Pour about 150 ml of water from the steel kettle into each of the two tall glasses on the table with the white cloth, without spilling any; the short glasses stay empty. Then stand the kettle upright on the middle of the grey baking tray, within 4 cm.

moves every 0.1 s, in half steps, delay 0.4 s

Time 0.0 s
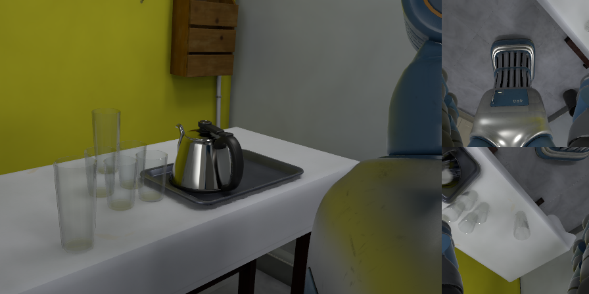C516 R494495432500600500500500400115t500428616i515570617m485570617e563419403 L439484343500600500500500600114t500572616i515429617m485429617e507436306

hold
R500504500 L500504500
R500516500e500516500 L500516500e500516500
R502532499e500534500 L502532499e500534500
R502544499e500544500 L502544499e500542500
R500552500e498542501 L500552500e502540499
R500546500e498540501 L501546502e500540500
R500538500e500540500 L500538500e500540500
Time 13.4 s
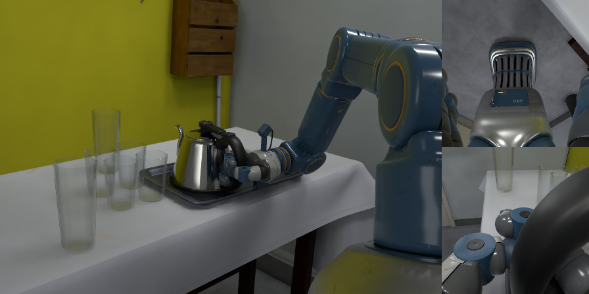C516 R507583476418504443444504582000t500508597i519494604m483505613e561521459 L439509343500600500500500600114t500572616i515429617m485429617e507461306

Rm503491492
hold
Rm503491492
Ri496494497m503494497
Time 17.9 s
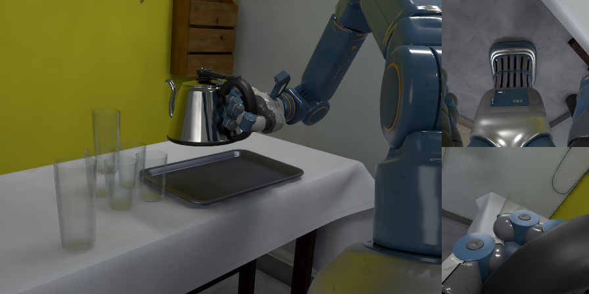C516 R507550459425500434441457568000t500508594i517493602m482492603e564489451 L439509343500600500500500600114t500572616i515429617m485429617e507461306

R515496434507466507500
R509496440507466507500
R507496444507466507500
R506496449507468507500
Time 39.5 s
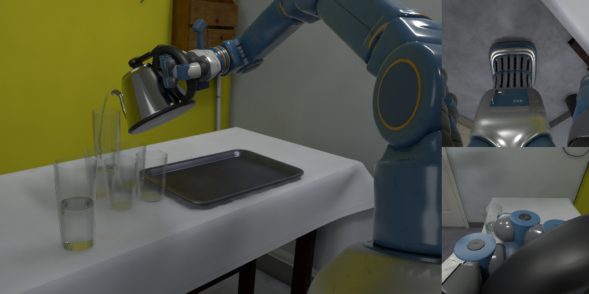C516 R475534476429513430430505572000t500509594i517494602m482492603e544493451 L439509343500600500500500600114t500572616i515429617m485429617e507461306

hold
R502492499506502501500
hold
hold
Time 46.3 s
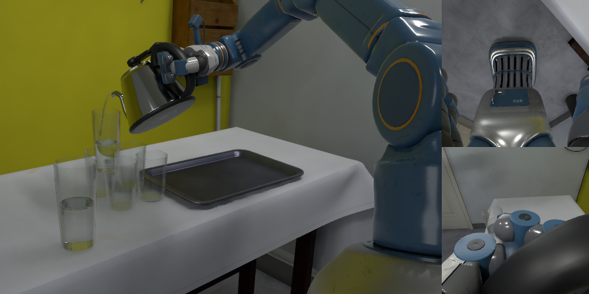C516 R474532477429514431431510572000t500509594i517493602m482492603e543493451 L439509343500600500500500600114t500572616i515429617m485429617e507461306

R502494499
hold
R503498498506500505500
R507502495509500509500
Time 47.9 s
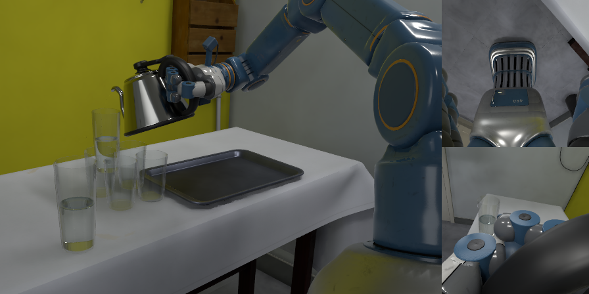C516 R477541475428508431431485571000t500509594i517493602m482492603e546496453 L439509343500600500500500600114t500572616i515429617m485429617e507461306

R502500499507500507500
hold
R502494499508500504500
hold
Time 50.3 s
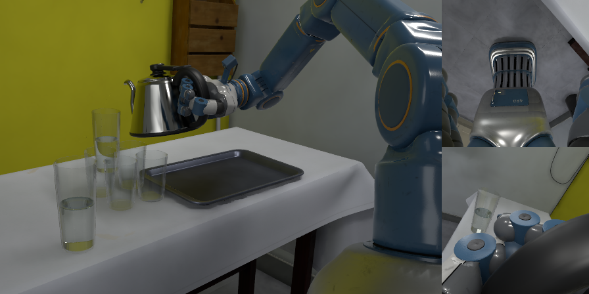C516 R485547472423502436440466572000t500509594i517494602m482492603e552496454 L439509343500600500500500600114t500572616i515429617m485429617e507461306

R564524546513524508500
R552532539513522508500
R538544527512516506500
R523556516511510505500
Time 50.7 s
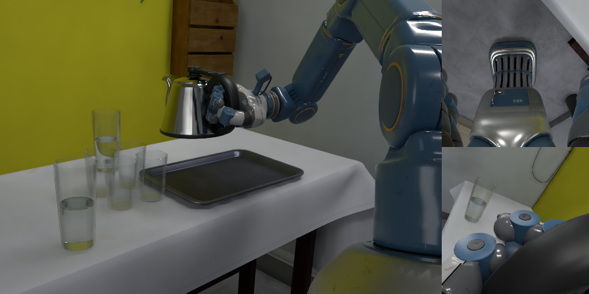C516 R499551476414498449455456578000t500509594i517494602m482491603e561495453 L439509343500600500500500600114t500572616i515429617m485429617e507461306

R513564508509506503500
R507564503508504501500
R503560500508504501500
R502548499
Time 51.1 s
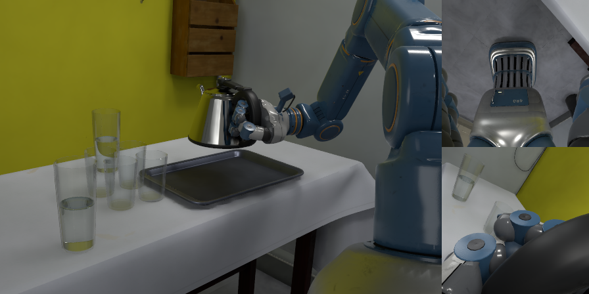C516 R510560484407497463469451582000t500509594i517494602m482491603e569501455 L439509343500600500500500600114t500572616i515429617m485429617e507461306

R502538499
R500528500
R500522500
R502516499
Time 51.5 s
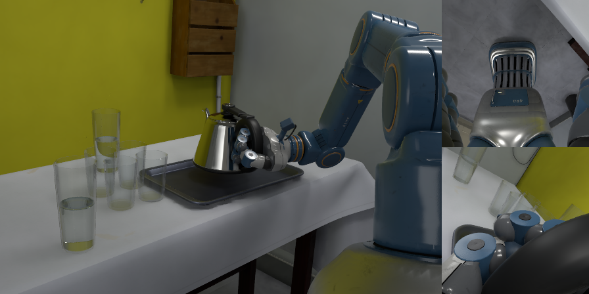C516 R511575485406496466472451582000t500509594i517494602m482491603e570514457 L439509343500600500500500600114t500572616i515429617m485429617e507461306

R502510499
R502506499
hold
hold
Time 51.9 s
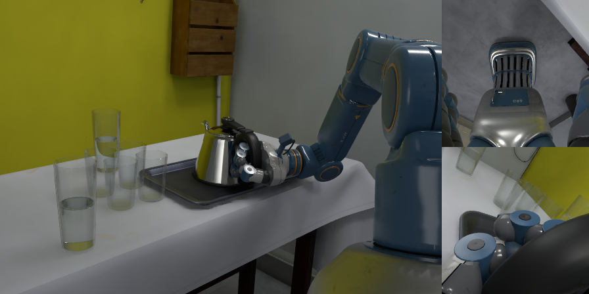C516 R511582485406496466472450582000t500509594i517494602m482491603e570522458 L439509343500600500500500600114t500572616i515429617m485429617e507461306

R507512495487500492500t500501499i498496495m502495494
R509514491478500486500t500501500i500499500m500499500
R512514489476500487500t500499500i499501500m501501499
R511508492473500489500t500498500i498502501m502502500
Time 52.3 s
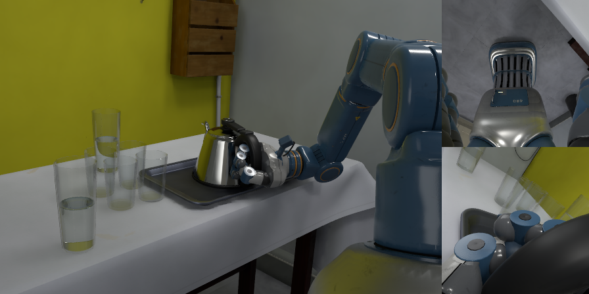C516 R511583485406497466472449581000t500509594i517494602m483491603e569523458 L439509343500600500500500600114t500572616i515429617m485429617e507461306

R515504494473500489500t500497500i498503500m502503500
R518500497474500491500t500496503i498505502m502505502
R520496501478502493500t500483513i497518510m501517509
R522496504483502493500t500471518i496529513m503525512
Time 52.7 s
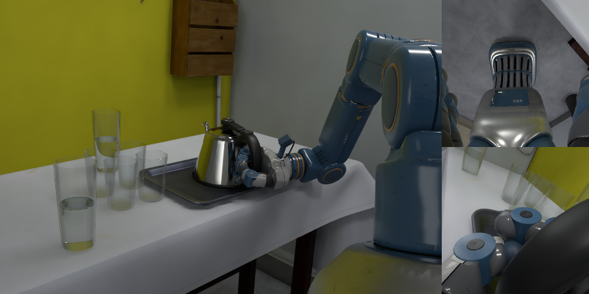C516 R512585484406500466468466588000t500508595i520494602m480493604e569522458 L439509343500600500500500600114t500572616i515429617m485429617e507461306

R522496507487500495500t500473516i497534512m504525510
R520496511491500497500t500477511i497520507m504523507
R519498513t500484507i498512504m502516505
R522498514m501511503
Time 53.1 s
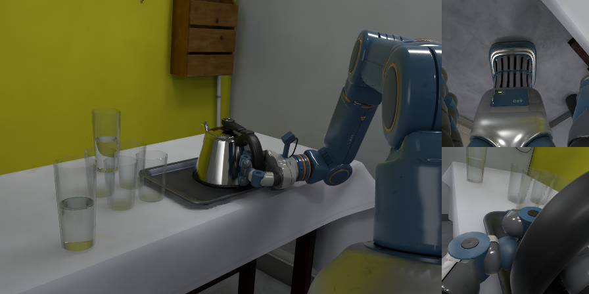C516 R516585484406500466466485593000t500500600i519503607m480501607e570522458 L439509343500600500500500600114t500572616i515429617m485429617e507461306

R524500517t500494502m501509502
R527500518m500505501
R534498518t500498500i500501500m500502500
R541494517
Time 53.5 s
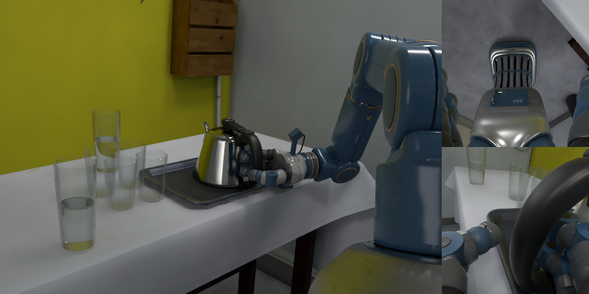C516 R521584486406500466466491594030t500474615i515528617m484524616e572522458 L439509343500600500500500600114t500572616i515429617m485429617e507461306

R549490517
R554482518
R557470519
R559458518
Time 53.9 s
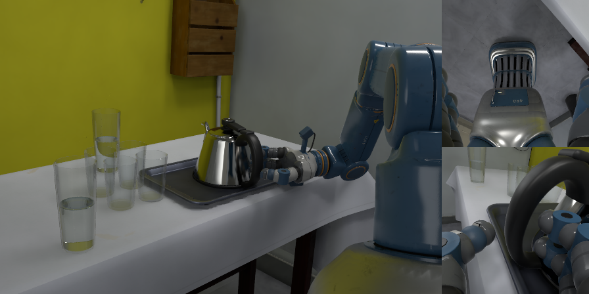C516 R528584490406500466466491594038t500470616i515529617m485530617e575526457 L439509343500600500500500600114t500572616i515429617m485429617e507461306

R553442517
R546432514
R534430510
R525434507
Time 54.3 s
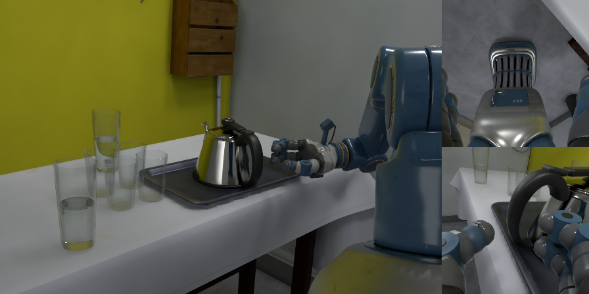C516 R540579494406500466466491594038t500469616i515530617m485530617e580527456 L439509343500600500500500600114t500572616i515429617m485429617e507461306

R516446506
R509462503
R504480499
hold
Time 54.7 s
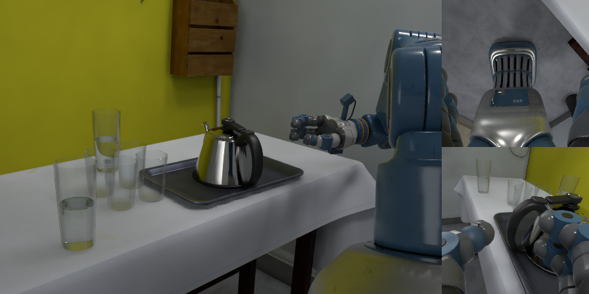C516 R549565497406500466466491594038t500469616i515530617m485530617e584520455 L439509343500600500500500600114t500572616i515429617m485429617e507461306

R500500500
hold
hold
hold
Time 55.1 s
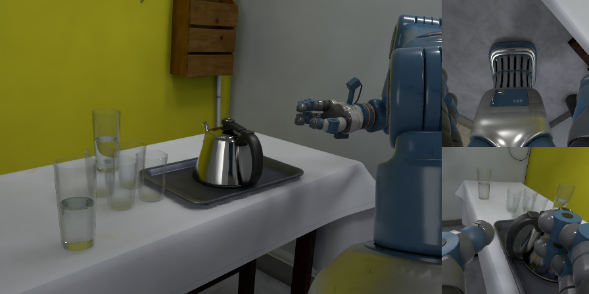C516 R551558497406500466466491594038t500469616i515530617m485530617e585514454 L439509343500600500500500600114t500572616i515429617m485429617e507461306

hold
R500502500
hold
hold
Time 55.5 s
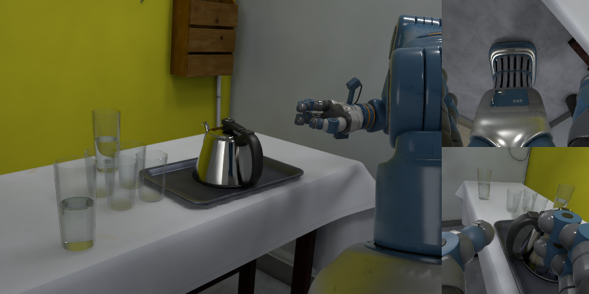C516 R551558497406500466466491594038t500469616i515530617m485530617e585514454 L439509343500600500500500600114t500572616i515429617m485429617e507461306

hold
hold
hold
hold
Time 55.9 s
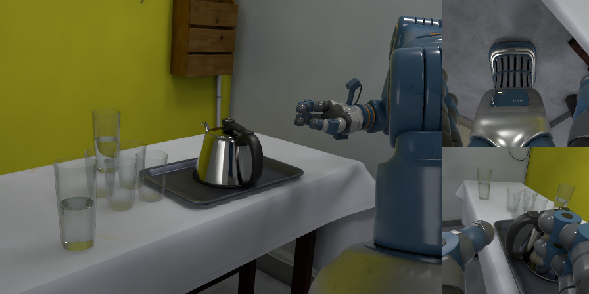C516 R551558497406500466466491594038t500469616i515530617m485530617e585514454 L439509343500600500500500600114t500572616i515429617m485429617e507461306

hold
hold
hold
hold
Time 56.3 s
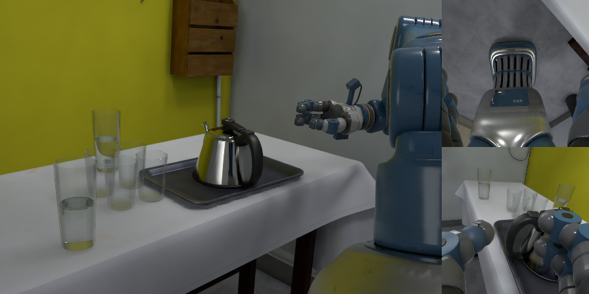C516 R551558497406500466466491594038t500469616i515530617m485530617e585514454 L439509343500600500500500600114t500572616i515429617m485429617e507461306

hold
hold
hold
hold
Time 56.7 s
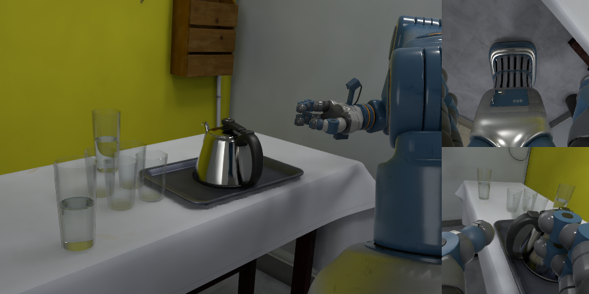C516 R551558497406500466466491594038t500469616i515530617m485530617e585514454 L439509343500600500500500600114t500572616i515429617m485429617e507461306

hold
hold
hold
hold
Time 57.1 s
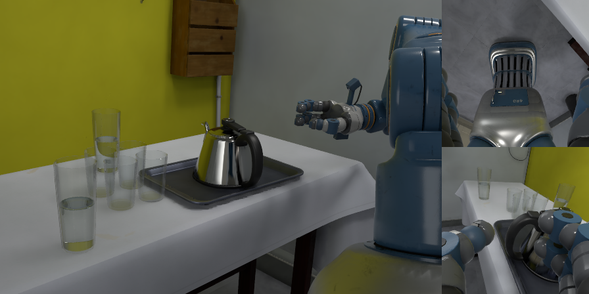C516 R551558497406500466466491594038t500469616i515530617m485530617e585514454 L439509343500600500500500600114t500572616i515429617m485429617e507461306

done
